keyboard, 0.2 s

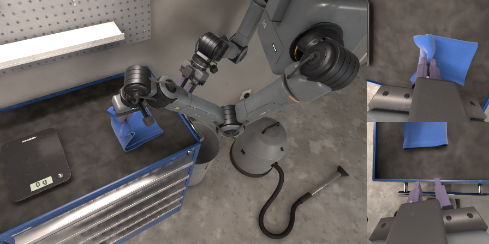R 60 678 627, -41 84 -35, -65 0 76, 30. L -134 660 487, -29 95 13, 83 18 53, 8. Camera 1718, 8 80 59, 100 -10 0

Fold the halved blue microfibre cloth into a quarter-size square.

L> d22 f6 w14 k1 j2 x3
